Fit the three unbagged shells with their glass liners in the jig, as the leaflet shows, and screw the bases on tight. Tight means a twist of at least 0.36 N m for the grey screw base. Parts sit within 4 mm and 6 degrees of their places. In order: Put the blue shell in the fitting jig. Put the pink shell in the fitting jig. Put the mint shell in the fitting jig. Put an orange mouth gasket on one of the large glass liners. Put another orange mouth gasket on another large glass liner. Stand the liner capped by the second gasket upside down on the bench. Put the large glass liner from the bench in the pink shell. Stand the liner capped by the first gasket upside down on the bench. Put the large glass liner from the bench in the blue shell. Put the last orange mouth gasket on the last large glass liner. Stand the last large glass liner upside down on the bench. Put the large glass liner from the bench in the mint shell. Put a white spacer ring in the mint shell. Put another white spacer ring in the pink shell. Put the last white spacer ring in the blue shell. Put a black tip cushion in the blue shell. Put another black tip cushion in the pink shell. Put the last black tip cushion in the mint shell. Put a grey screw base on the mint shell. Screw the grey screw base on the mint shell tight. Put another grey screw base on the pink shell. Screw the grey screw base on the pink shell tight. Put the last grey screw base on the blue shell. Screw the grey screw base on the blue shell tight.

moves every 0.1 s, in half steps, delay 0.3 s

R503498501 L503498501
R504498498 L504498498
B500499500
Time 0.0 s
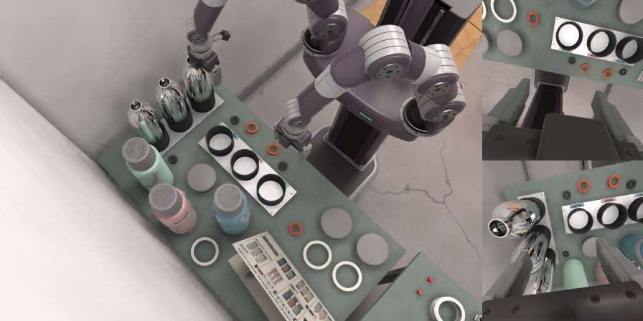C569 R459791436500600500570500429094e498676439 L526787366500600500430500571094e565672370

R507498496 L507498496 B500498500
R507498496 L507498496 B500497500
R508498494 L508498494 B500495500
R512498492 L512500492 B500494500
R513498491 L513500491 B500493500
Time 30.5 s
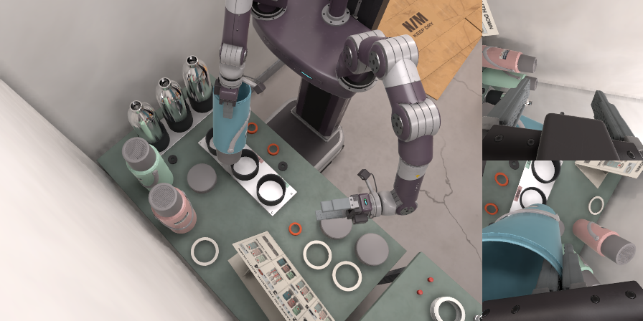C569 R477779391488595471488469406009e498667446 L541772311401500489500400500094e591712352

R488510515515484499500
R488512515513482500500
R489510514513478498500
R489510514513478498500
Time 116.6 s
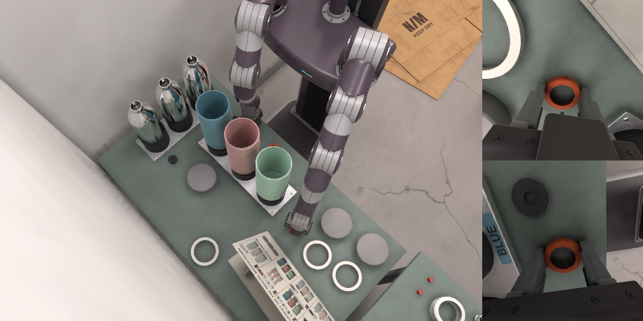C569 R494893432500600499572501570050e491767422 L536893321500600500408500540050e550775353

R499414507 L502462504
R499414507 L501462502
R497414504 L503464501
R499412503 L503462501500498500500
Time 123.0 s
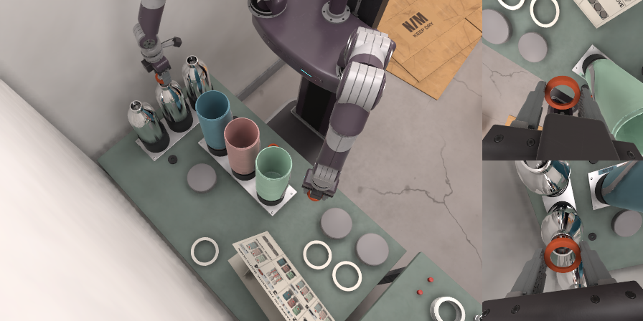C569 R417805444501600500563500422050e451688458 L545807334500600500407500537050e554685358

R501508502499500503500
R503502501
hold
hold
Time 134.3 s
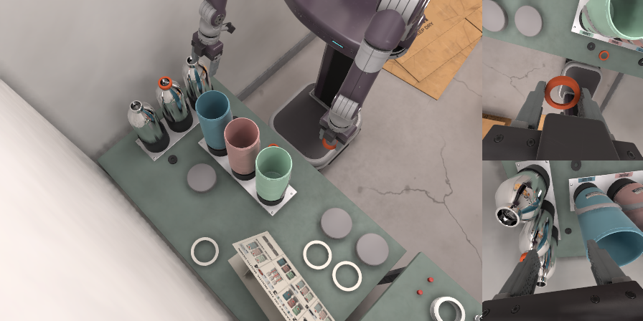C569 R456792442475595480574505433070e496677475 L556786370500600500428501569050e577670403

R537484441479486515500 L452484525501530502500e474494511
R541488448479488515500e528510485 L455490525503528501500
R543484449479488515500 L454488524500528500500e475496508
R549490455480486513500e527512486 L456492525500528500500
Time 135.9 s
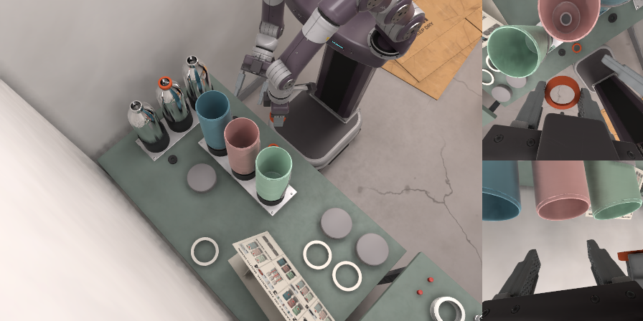C569 R493781404466552422592503462070e518683461 L516777388501600500503500600050e559674416

R546480488485486501500 L459500516500506509500e479504504
R519498497e504508503
L496496502e495496498
Re498502505
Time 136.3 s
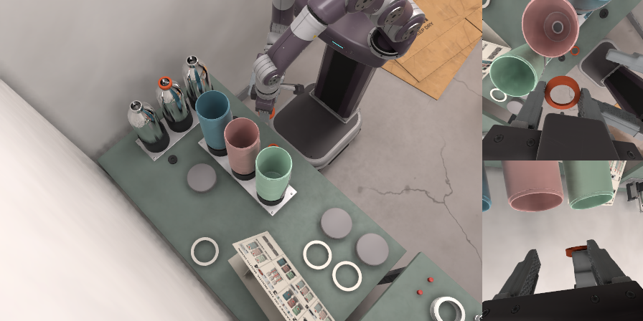C569 R505777403472536411595501470070e523687459 L506777392501600500526500596049e555677417

R501496502
R502500504
hold
hold
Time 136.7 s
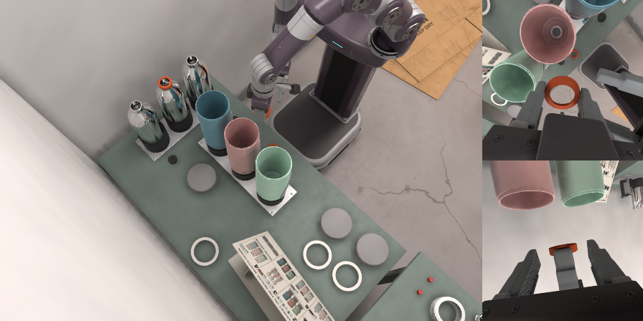C569 R508776402474534410596500472070e524688459 L505777393500600500528500596050e554677417

R500500496
R498500492500500500497
R496500484
R493498477
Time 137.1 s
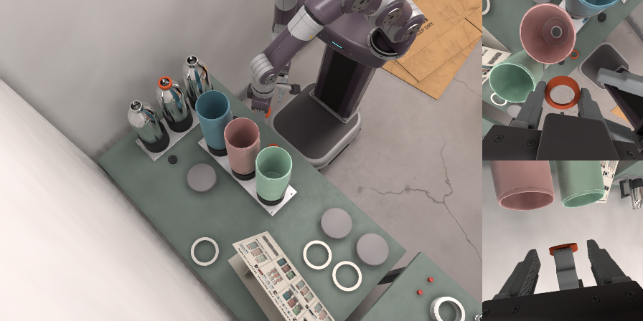C569 R508777402474534410596499472070e524688459 L505777393500600500527500596050e554677417

R494498474
R493498472501500502496
R494500474
R494500474
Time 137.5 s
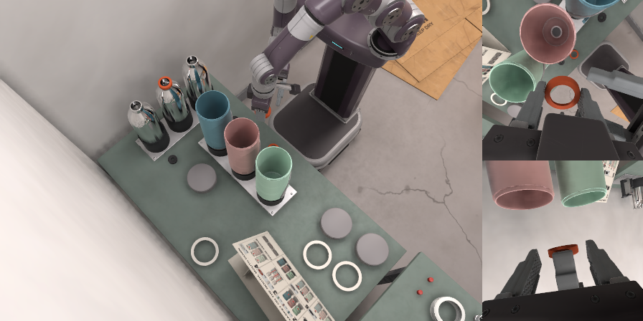C569 R506777399474534410596499472067e523689458 L505778393500600500527500596050e554677417

R495498482
R497496490
R498498496
hold
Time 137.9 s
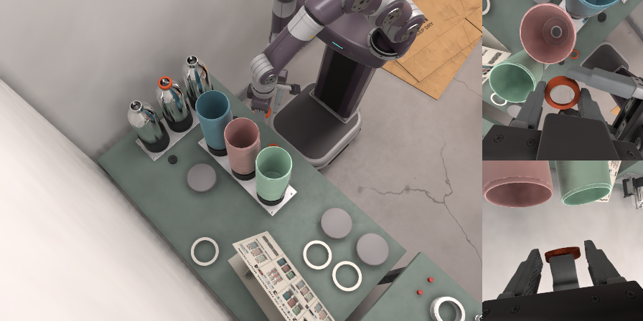C569 R505777392474535410596500472063e523689457 L505778393500600500527500596050e554677417

hold
hold
R503498501498500501460
R503498501498500501460
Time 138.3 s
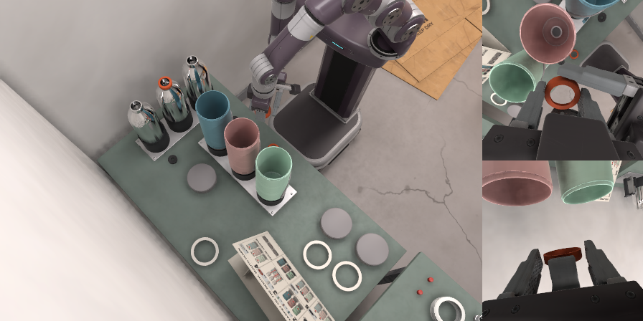C569 R504777391474535410596500472063e523690456 L505778393500600500527500596050e554677417

R502498504500500500460
R502498504500500500490
R501498502500500500490
R501498502500500500490
hold
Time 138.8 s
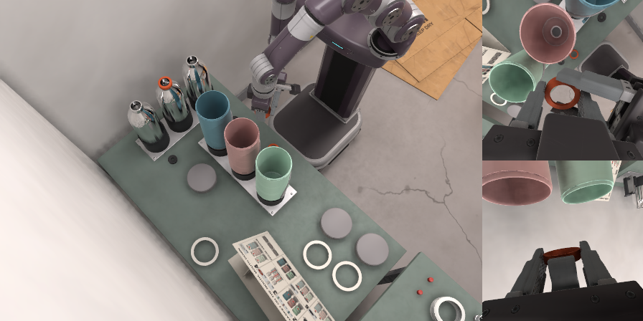C569 R504777391474534410596500472050e523690456 L505778393500600500527500596050e554677417

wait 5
L503498501500500500504
hold
L503496501499500498514
L501488502499500498509
L499472503
L502452504
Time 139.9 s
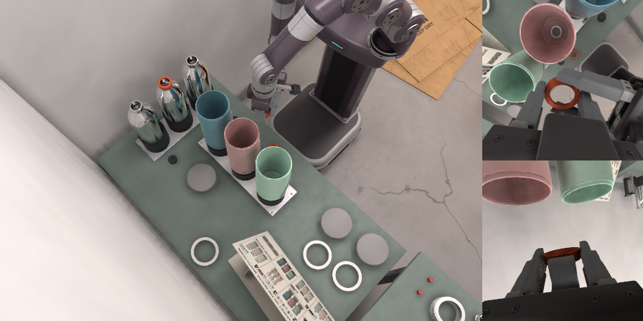C569 R504777391474534410596500472050e523690456 L505777393500600500527500596050e554677417

L503446505
L502454504
L501470502
hold
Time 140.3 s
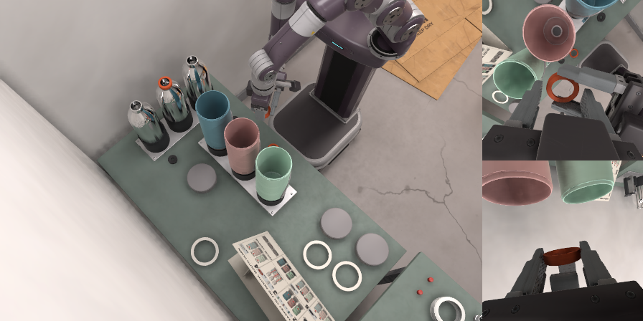C569 R504777391474534410596500472050e523690456 L505772393500600500527500596059e556675419

hold
hold
hold
R497498511500502500500 L504496500501496502500
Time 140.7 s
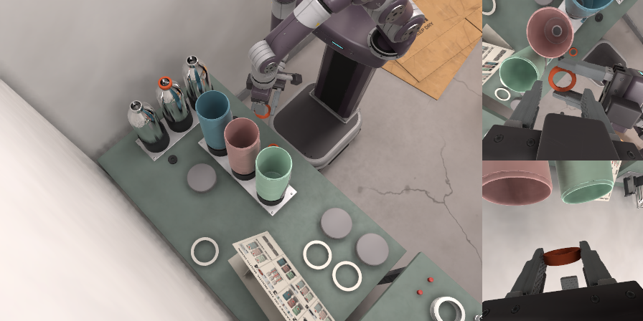C569 R504777391474534410596500472050e523690456 L505765393500600500527500596059e558673420

R486500521500504500500 L507492496500492504500
R471502535500510500500 L510486493502484508500
R459506548500516500500 L512482489503478510500
R454508555500518500500 L515478486501476511500
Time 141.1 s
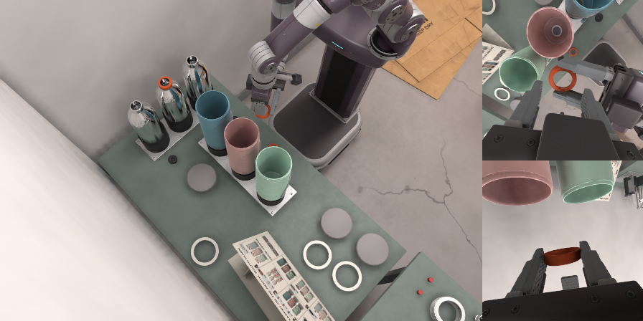C569 R503777391474534410596500472050e523690456 L505765393500600500526500596059e558673420

R450508557500518500500 L514476484501474511500
R449510562500518500500 L516476483502474513500
R449512562498520501500 L514476484502476513500
R448512560498520501500 L516476483499476512500
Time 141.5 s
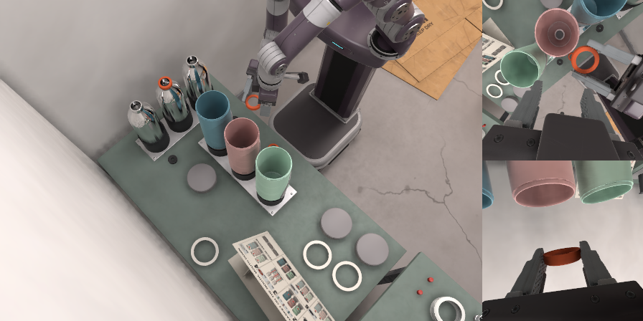C569 R496778400465535413593500463050e519690459 L507762390493600501512500599059e563670419

R448512560500520500500 L516476483499476512500
R450514561500520500500 L516474483497476513500
R450516561501520502500 L518474482497478513503
R451514563501520502500 L518474482497478513500
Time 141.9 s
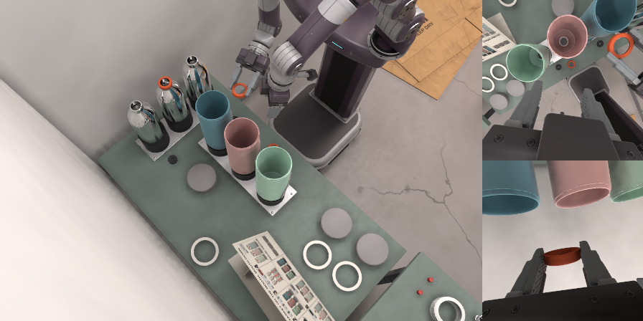C569 R484781413454534418587500451050e511693462 L510757386484599500493499600059e570666420

R453512562500520500500 L517474480496478513505
R451514563500522500500 L517472480494478514500
R450516564500524500500 L519470479495478512505
R449516567500524500500 L520470478493478513500
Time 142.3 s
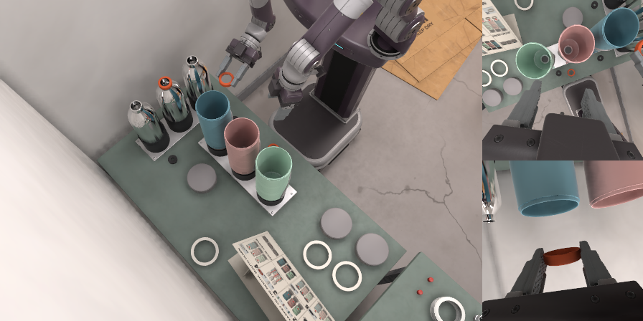C569 R473784426443535426579500439050e503696466 L513752382475597495476499597062e576663422

R449518567500524500500 L520470478494478514505
R449520567500524500500 L523470479492478515500
R450518561501524502500 L522470477491480513505
R453520558501522502500 L524470477491478513500
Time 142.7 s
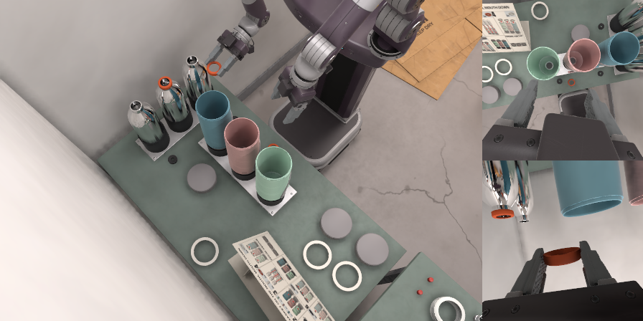C569 R462788440432535436569500427050e495700471 L517746377467593486460500592072e583660425

R455526552500522500500 L525470478491478513506
R459532548500520500500 L527468477489478514500
R463538546502516499500 L527468477489478514504
R470548542502514499500 L527468477488480513500
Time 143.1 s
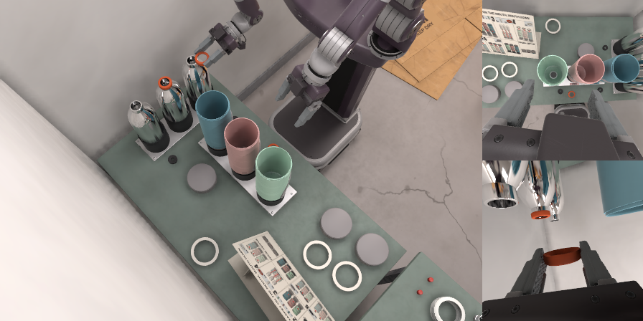C569 R451793453422534448555500417050e488705477 L522740372460588474446500584082e590657429

R475554535500512500500 L527470477488480513500
R483544524500508500500 L520478483491484509500
R493526513 L513486491494490505500
R499512507500502500500 L507492496
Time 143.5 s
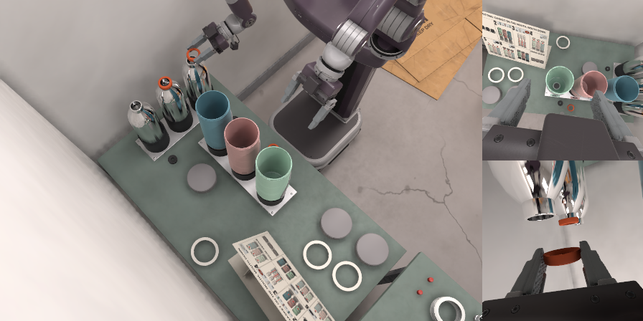C569 R442801462416535458545500411050e481714482 L527733367456581461433500575092e596656434

hold
hold
L503498501
hold
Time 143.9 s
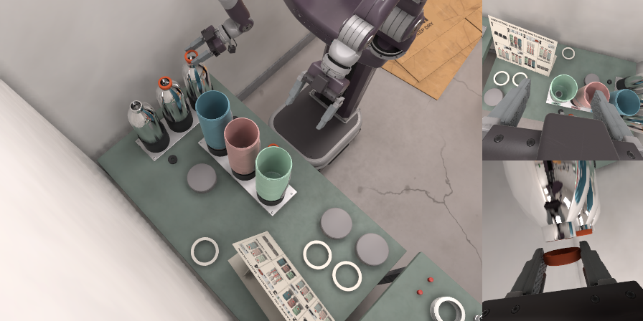C569 R440808466414534461541500409050e478721484 L529730364456577454427500569092e598655437

hold
L504498500
hold
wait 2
R501506497
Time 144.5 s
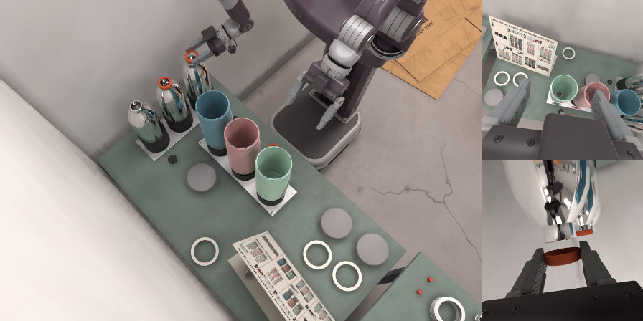C569 R440808466414534461541500409050e479721484 L530730364456577454427500569092e598655437

R500512496
R501508497500502500500
L504498503
hold
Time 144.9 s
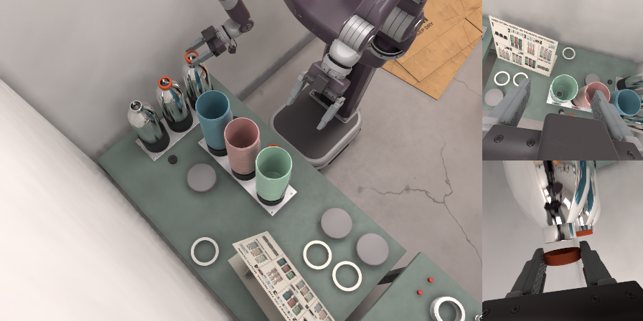C569 R440809466414534461541500409050e478722483 L530730364456577454428500569092e598655437

hold
hold
R500500500
R500502500
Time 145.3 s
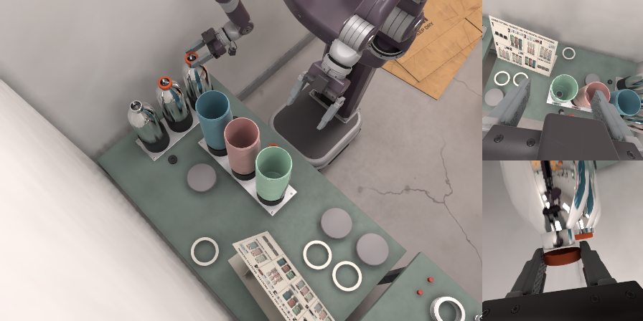C569 R440810465414534462540500409050e479723482 L530730364456577454428500569092e598655437

R502502499
R503502501
R501504502
R501504502
